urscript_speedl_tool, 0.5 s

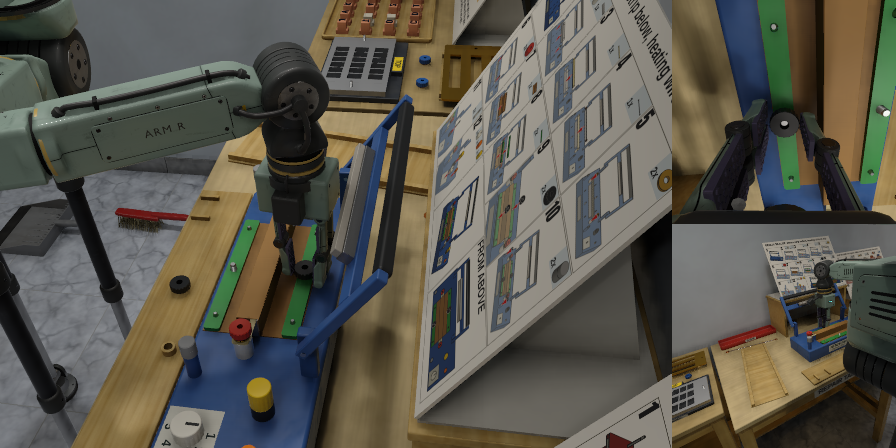R -59 573 611, 0 100 0, -97 0 26, 31. Base. Camera 660, -2 64 77, 100 4 0

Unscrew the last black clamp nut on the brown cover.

speedl(in_tool([0.000, 0.000, 0.000, 0.00, 0.00, 0.00]), a=5)
rq_move(254)
set_base([0.000, 0.000, 0.000])
